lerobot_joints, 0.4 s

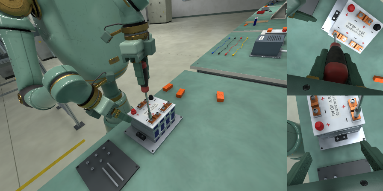R joints 5 19 -8 114 96 -128 -19, 346 -170 200, 1 50 -86, 100 -1 0, 94. L joints 104 -8 -118 77 -91 77 74, 414 -83 320, 0 0 -100, -32 95 0, 30. Torso joints 522. Base. Camera 680 -335 504, -61 55 -57, 73 66 -15
{"right_j1.pos": 5.1, "right_j2.pos": 19.2, "right_j3.pos": -8.1, "right_j4.pos": 113.7, "right_j5.pos": 96.3, "right_j6.pos": -127.5, "right_j7.pos": -18.6, "right_grip.pos": 86, "left_j1.pos": 104.1, "left_j2.pos": -8.3, "left_j3.pos": -117.5, "left_j4.pos": 76.8, "left_j5.pos": -91.0, "left_j6.pos": 77.2, "left_j7.pos": 74.5, "left_grip.pos": 27, "t1.pos": 522.5, "forward.pos": 0.0, "left.pos": 0.0, "turn_left.pos": 0.0}

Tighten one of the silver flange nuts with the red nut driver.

{"right_j1.pos": 5.1, "right_j2.pos": 19.2, "right_j3.pos": -8.1, "right_j4.pos": 113.7, "right_j5.pos": 96.3, "right_j6.pos": -127.5, "right_j7.pos": -18.6, "right_grip.pos": 86, "left_j1.pos": 103.9, "left_j2.pos": -8.4, "left_j3.pos": -117.7, "left_j4.pos": 76.7, "left_j5.pos": -91.1, "left_j6.pos": 77.0, "left_j7.pos": 74.6, "left_grip.pos": 18, "t1.pos": 522.5, "forward.pos": 0.0, "left.pos": 0.0, "turn_left.pos": 0.0}
